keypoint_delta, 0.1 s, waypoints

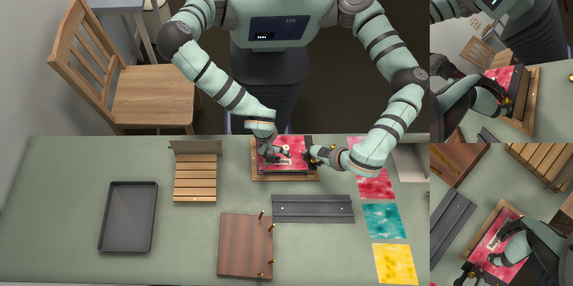R 170 791 341, 80 57 -19, -55 82 13, 35, tips 12 15 104, 20 63 105, 5 63 106. L 269 808 332, -1 100 0, 77 0 -63, 13, tips 13 -27 105, 20 -54 105, 5 -51 105. Base. Camera 883, -5 89 45, 100 5 0

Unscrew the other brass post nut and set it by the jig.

R501504499504495500498504502t500500500i500500500m501511501 L500500501502500508502501492t500495500i500498500m501499500 B500500500
